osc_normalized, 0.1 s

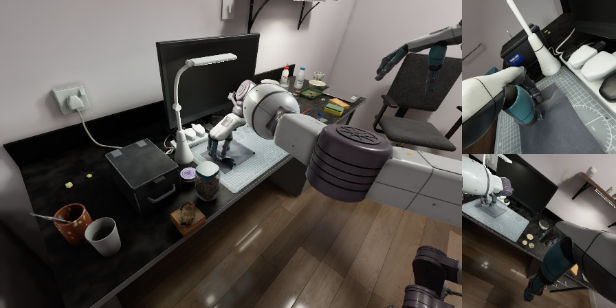R 570 -109 336, 0 0 -100, 100 0 0, 119, tips 21 -14 152, 30 130 154, 6 130 155. L 963 331 22, -1 0 -100, -4 -100 0, 15, tips 22 -41 152, 30 -76 154, 6 -77 154. Camera 499 785 530, 53 -59 -61, -71 -70 6

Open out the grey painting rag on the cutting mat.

[0.000, 0.000, 0.000, 0.000, 0.000, 0.000, -1.00, 0.000, 0.000, 0.000, 0.000, 0.000, 0.000, 0.000, 0.000, 0.000, -0.002, 0.002, 0.026, 0.000, 0.000, 0.000, 0.69, 0.000, 0.007, 0.003, 0.000, -0.001, 0.007, 0.000, 0.000, 0.000]
